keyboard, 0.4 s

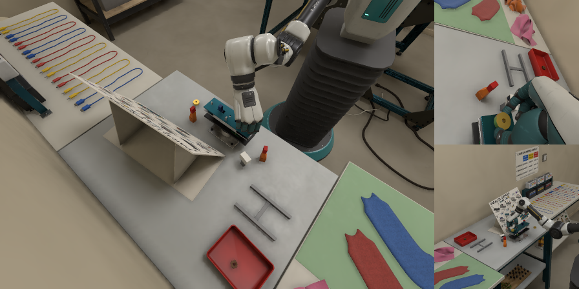R 115 519 365, 5 100 3, 23 2 -97, 10, tips 15 29 124, 15 65 125, 7 44 73, -9 41 65, -22 39 59. Base. Camera 630, 2 87 50, 100 -2 0

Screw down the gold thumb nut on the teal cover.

> r1 w1 i3 e47 j1 x10 thumb 1 5 -2 index 1 -5 -2 middle 0 0 -3 ring 0 0 -3 little 0 1 -3
